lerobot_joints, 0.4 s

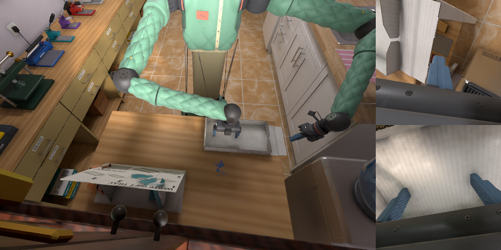R joints 76 16 -98 99 -106 80 -95, 672 131 14, 0 0 -100, 0 100 0, 110. L joints 66 75 -87 101 110 -60 14, 673 479 27, 0 -50 -87, 0 87 -50, 0. Torso joints 721. Base. Camera 1145 20 868, -52 -10 -85, -11 99 -5
{"right_j1.pos": 76.3, "right_j2.pos": 16.3, "right_j3.pos": -98.1, "right_j4.pos": 98.9, "right_j5.pos": -105.7, "right_j6.pos": 80.1, "right_j7.pos": -95.4, "right_grip.pos": 100, "left_j1.pos": 65.7, "left_j2.pos": 75.4, "left_j3.pos": -86.8, "left_j4.pos": 100.5, "left_j5.pos": 110.5, "left_j6.pos": -60.2, "left_j7.pos": 13.5, "left_grip.pos": 0, "t1.pos": 720.6, "forward.pos": 0.0, "left.pos": 0.0, "turn_left.pos": 0.0}

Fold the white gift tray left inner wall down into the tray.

{"right_j1.pos": 75.8, "right_j2.pos": 16.2, "right_j3.pos": -98.6, "right_j4.pos": 98.4, "right_j5.pos": -106.0, "right_j6.pos": 79.9, "right_j7.pos": -95.5, "right_grip.pos": 100, "left_j1.pos": 65.5, "left_j2.pos": 75.2, "left_j3.pos": -86.8, "left_j4.pos": 100.5, "left_j5.pos": 110.4, "left_j6.pos": -59.9, "left_j7.pos": 13.6, "left_grip.pos": 0, "t1.pos": 719.7, "forward.pos": 0.0, "left.pos": 0.1, "turn_left.pos": 0.0}
